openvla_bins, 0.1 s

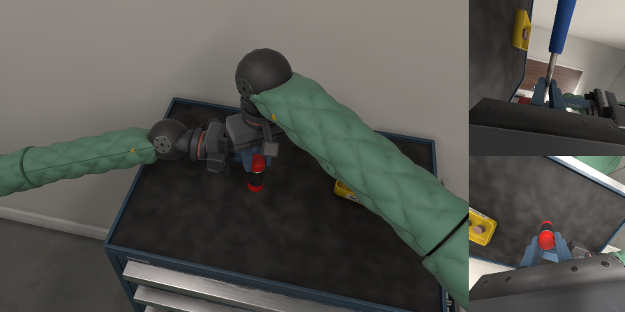R 44 11 837, -1 64 77, -93 27 -23, 30. L 64 2 893, 97 18 -15, 0 -64 -77, 10. Camera 817, 0 -64 -77

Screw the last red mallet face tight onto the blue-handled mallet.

128 128 128 129 146 149 45 128 128 128 128 128 128 1
